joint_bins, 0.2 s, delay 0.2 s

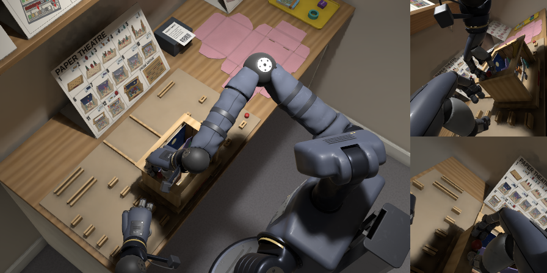R joints 110 1 -103 102 68 -79 105, 480 111 999, 2 4 -100, 100 1 2, 28, tips 15 25 124, 24 67 125, 6 69 125, -10 41 60, -22 41 54. L joints 122 97 -125 130 119 -33 -38, 418 243 1013, 26 -36 -90, -53 72 -44, 31, tips 15 -23 124, 24 -70 125, 6 -69 125, -10 -40 66, -21 -39 60. Torso joints 663. Base. Camera 83 539 2194, 27 -45 -85, -80 -60 7

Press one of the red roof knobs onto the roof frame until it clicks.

132 131 133 129 133 125 124 90 128 128 128 127 129 128 128 128 128 128 129 128 128 128 129 128 128 128 128 128 128 128 84 128 128 128 128 128 128 128 128 128 128 128 128 128 128 128 128 128 128 128
